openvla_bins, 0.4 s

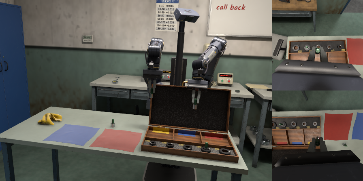R 90 1 1301, -5 99 10, -99 -6 11, 13. L 330 61 1253, -19 94 -30, -96 -10 28, 15. Base. Camera 636, 3 -97 -24

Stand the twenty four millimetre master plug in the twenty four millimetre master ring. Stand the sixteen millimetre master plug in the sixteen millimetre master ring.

132 193 123 128 128 128 0 116 190 126 128 128 128 0 128 128 128
